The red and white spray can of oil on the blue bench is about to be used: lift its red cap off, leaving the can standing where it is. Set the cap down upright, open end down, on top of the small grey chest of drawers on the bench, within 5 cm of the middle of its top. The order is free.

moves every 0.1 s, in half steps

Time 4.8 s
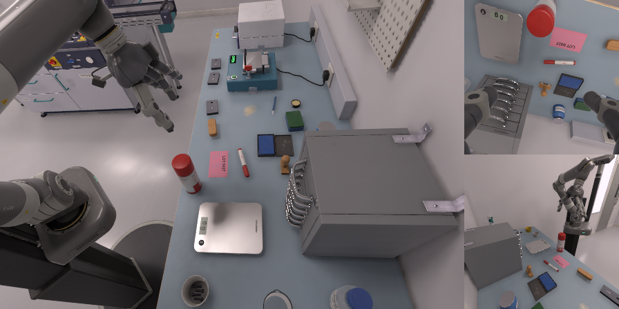C554 R450602360535593493491511599106t500434676i530623659m500564678r470623659e391557275

R466558502502528485500e527526479
R468558501502528485500e521516490
R469556500502526485500e510504499
R468554501502526485500e504498505
R468552501502524485500e504496512
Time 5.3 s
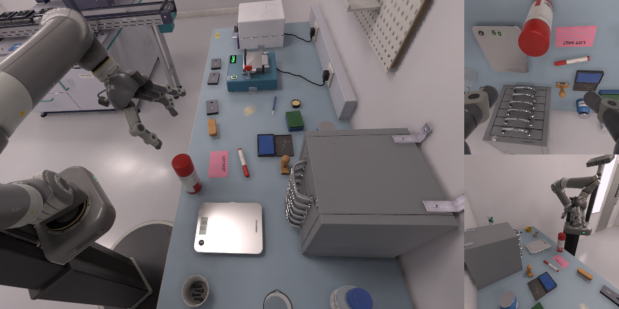C554 R441617360546587484519508598107t500434676i530623659m500564678r470623659e396560273

R474548500501524487500e505494518
R474544500502522489500
R476540501502520489500
R478536501502518489500
R480534502501516491500
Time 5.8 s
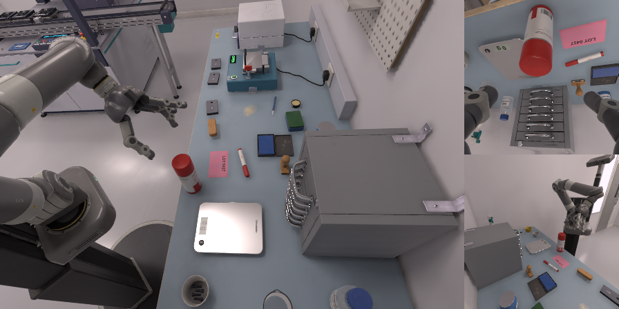C554 R435629360552582475539503592107t500434676i530623659m500564678r470623659e397558278

R483530501500514493500
R486524500502512494500
R490520501500508496500
R494512501502506497500
R497506501
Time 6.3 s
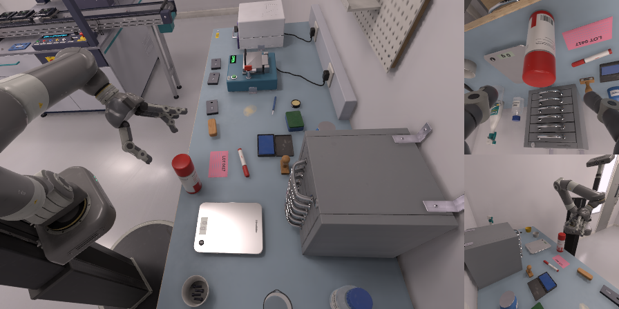C554 R432634360554579471547500588107t500434676i530623659m500564678r470623659e397555284

R498502499500500500500
hold
hold
R503504499t500503500i500502498m500498500r500502498
R505510496t500506500m500496500
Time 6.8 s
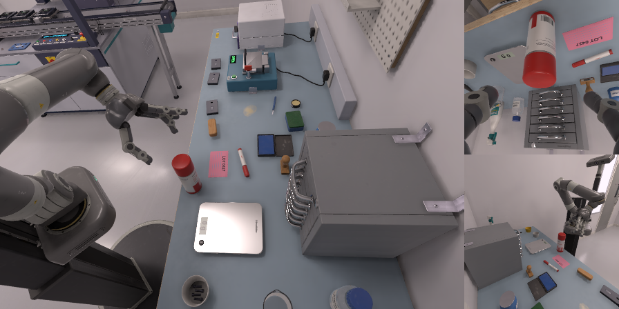C554 R432635360554579471547500588105t500435676i530622659m500563678r470622659e398555284

R511516493
R517522492m500496500
R519526488m500496500
R520530487m500496500
R521532485t500502500m500495500
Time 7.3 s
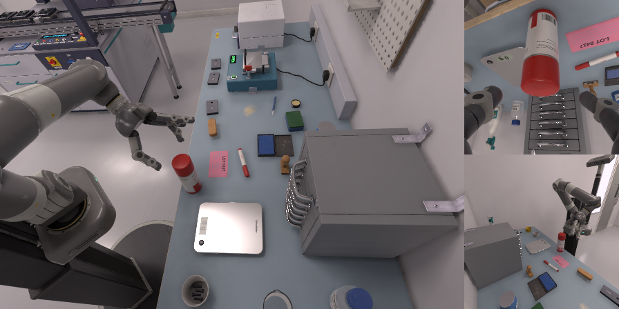C554 R437642357554579471547501588095t500439676i530622660m500557678r470622660e400557283

R523532486t500503500
R523532486t500504500m500498500
R520530487t500501500m500497500
R519528488t500506500i500500499m500490499r500500499
R515524491t500499500i500503497m500498500r500503497
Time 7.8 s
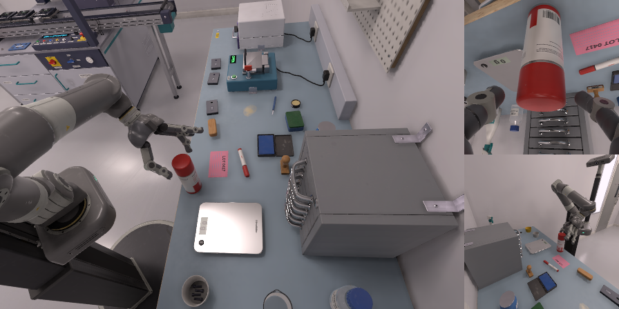C554 R443650353554579471547501588083t500443676i530620661m500550678r470620661e403560281

R511516493t500501500i500505496m500502500r500505496
R508510495i500505496r500505496
Ri500504496r500505496
Rr500501499
Ri500501499
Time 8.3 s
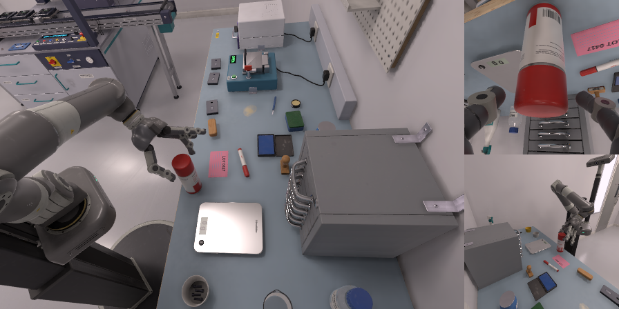C554 R444652353554579471547500588088t500443676i530622660m500554678r470625657e404560281

Ri500504496
Rt500505500i500503497m500496500
Rm500495500
R502498501t500505500
Rt500505500m500495500
Rt500505500m500495500
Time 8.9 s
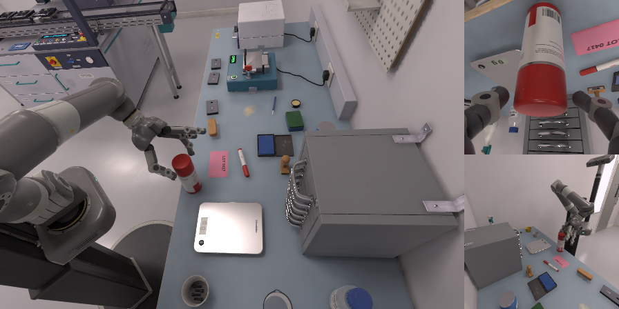C554 R444652353554579471547500588077t500448676i530621661m500548678r470625657e404560281

Rt500505500m500495500
Rt500505500m500495500
Rt500505500m500495500
Rt500505500m500495500
Rt500505500m500495500
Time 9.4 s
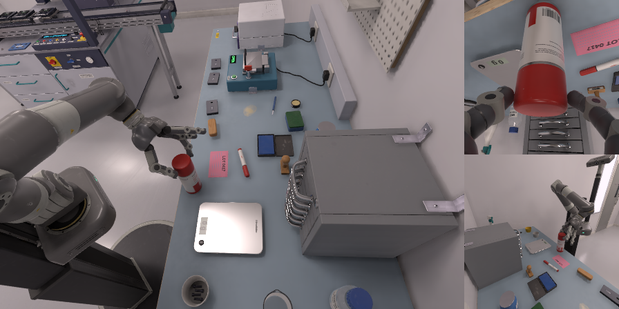C554 R444652353554579471547500588063t500455676i530620661m500541678r470625657e404560281

Rt500505500m500495500
Rt500501500m500498500
Rt500505499i500502498m500492498r500497502
Rt500508499i500498502m500486497r500493506
Rt500510498i500494505m500484496r500493506
Rt500511498i500493506m500484497r500492506
Ri500492506r500492506
Ri500494504r500492506
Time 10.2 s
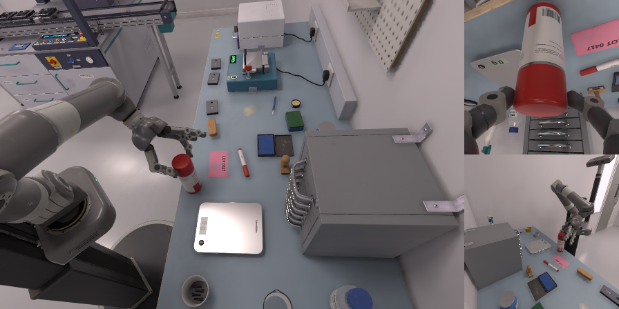C554 R444652353554579471547500588059t500456676i530613667m500539678r470615665e404560281

Ri500495503r500492505
Ri500496503r500492505
Ri500494503r500492505
R499498502r500492505
R499494502i500499500r500492504
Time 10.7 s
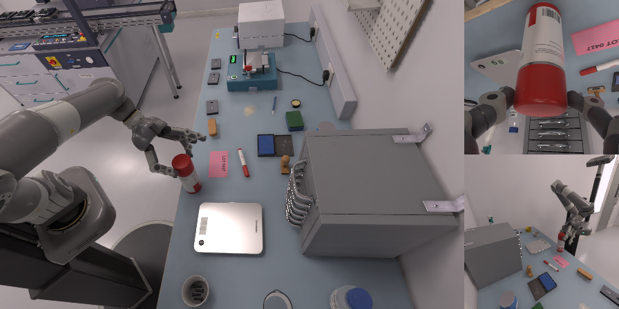C554 R444652353554579471547500588059t500456676i530603673m500539678r470603672e404560281

R500492500r500495502
R500492500
R500492500r500497501
R500490500
R498490499
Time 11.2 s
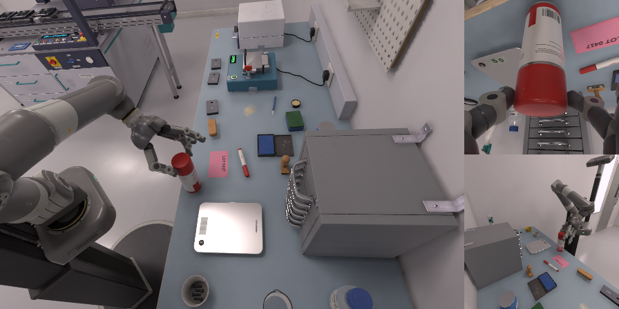C554 R444650353554579471547500588059t500456676i530601675m500539678r470596675e403560280

R497492501e504502498
R499494502e504504500
hold
hold
hold
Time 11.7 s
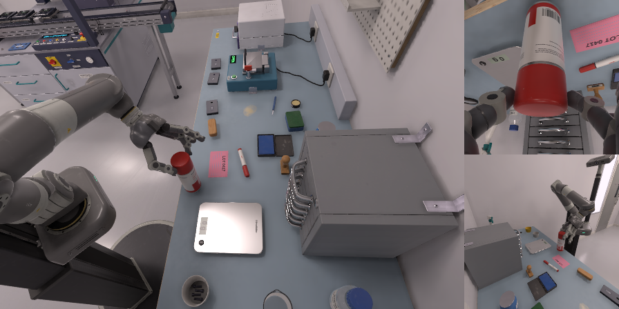C554 R444649353554579471547500588059t500456676i530601675m500539678r470596676e403561280

hold
hold
R500500500
Rt500516497i500508495m500475494r500501499
R500502500t500523495m500466490
